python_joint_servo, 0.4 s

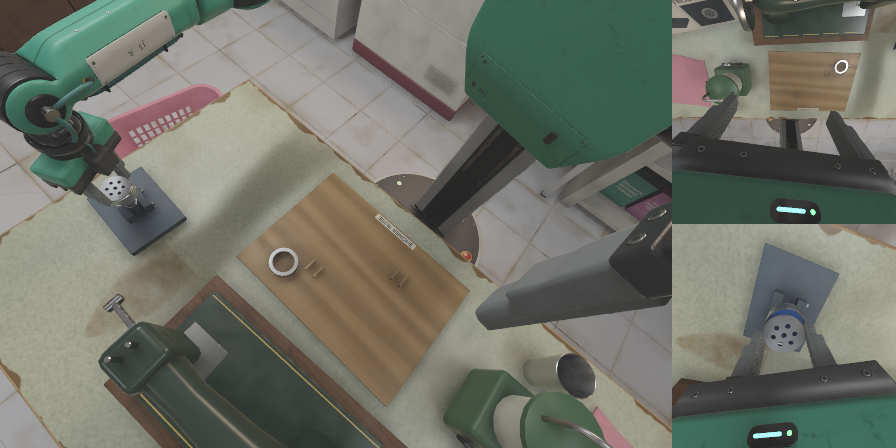R joints 80 32 -76 53 -103 91 -106, 778 -335 113, 1 -1 -100, -80 -59 -1, 49. L joints 126 30 -96 75 118 -110 48, 607 188 509, 0 0 -100, 0 -100 0, 110. Torso joints 618. Camera 692 87 637, -33 -24 -91, -78 61 12
right.servo_j([1.388, 0.551, -1.324, 0.922, -1.798, 1.580, -1.859])
right.gripper.move(0.049)
left.servo_j([2.200, 0.524, -1.669, 1.314, 2.052, -1.912, 0.846])
left.gripper.move(0.110)
torso.move(0.618)

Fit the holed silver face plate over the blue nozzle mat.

right.servo_j([1.389, 0.553, -1.325, 0.925, -1.798, 1.582, -1.856])
right.gripper.move(0.043)
